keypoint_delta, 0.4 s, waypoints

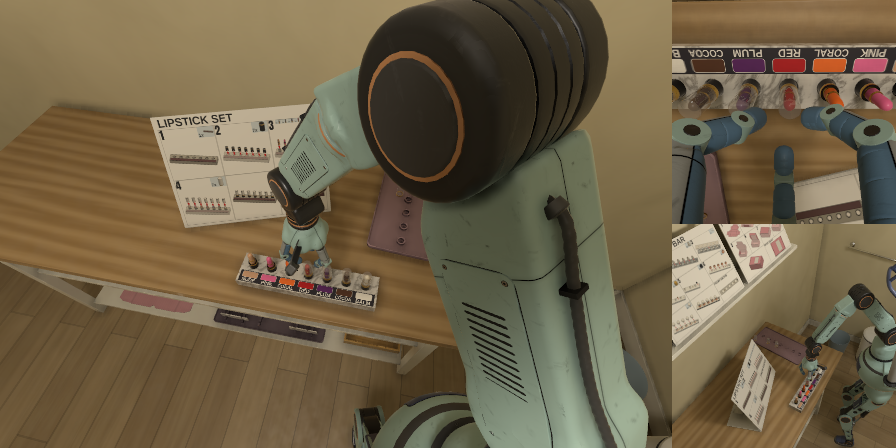R -61 628 336, 0 100 0, -75 0 67, 33, tips 0 -25 146, 21 12 146, -21 12 146. Base. Head -3 56. Camera 746, 0 83 56, 100 0 0

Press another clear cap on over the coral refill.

R624488593505500502493500500t500500500i501500500m499501500 B500500500
